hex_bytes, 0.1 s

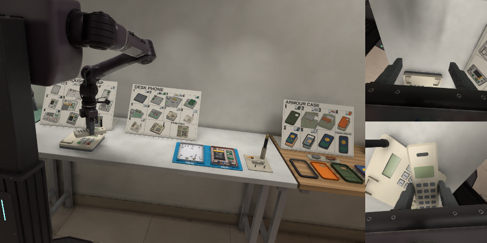R -413 527 1190, 0 100 0, 58 -1 -82, 46. L -743 478 1255, 31 95 -3, 7 0 100, 90. Base. Camera 1400, 3 34 94, 100 -9 0

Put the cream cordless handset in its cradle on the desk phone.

7A378780F7FC80171AA3D8008008008008008002EC800800800
